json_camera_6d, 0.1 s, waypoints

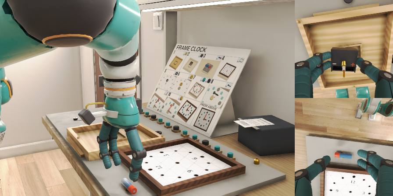R -50 136 628, 1 97 23, -62 -17 77, 58, tips 0 -38 146, 12 37 146, -12 37 146. L -98 64 930, 0 98 22, 29 21 -93, 51, tips 0 34 145, 12 -34 146, -12 -34 146. Base. Camera 337, -1 -97 -22
{"right": {"position": [-0.050, 0.136, 0.628], "rotation": [-0.787, 0.147, -0.599, -0.617, -0.171, 0.768], "gripper": 0.058, "thumb": [0.000, -0.038, 0.146], "index": [0.012, 0.037, 0.146], "middle": [-0.012, 0.037, 0.146]}, "left": {"position": [-0.098, 0.064, 0.930], "rotation": [0.956, -0.060, 0.287, 0.294, 0.207, -0.933], "gripper": 0.051, "thumb": [0.000, 0.034, 0.145], "index": [0.012, -0.034, 0.146], "middle": [-0.012, -0.034, 0.146]}, "base": [0.000, 0.000, 0.000]}

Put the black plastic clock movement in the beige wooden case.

{"right": {"position": [-0.050, 0.136, 0.628], "rotation": [-0.789, 0.146, -0.597, -0.615, -0.174, 0.769], "gripper": 0.059, "thumb": [0.000, -0.038, 0.145], "index": [0.012, 0.038, 0.146], "middle": [-0.012, 0.038, 0.146]}, "left": {"position": [-0.096, 0.078, 0.914], "rotation": [0.884, -0.097, 0.456, 0.467, 0.187, -0.865], "gripper": 0.036, "thumb": [0.000, 0.021, 0.142], "index": [0.012, -0.023, 0.144], "middle": [-0.012, -0.022, 0.144]}, "base": [0.000, 0.000, 0.000]}
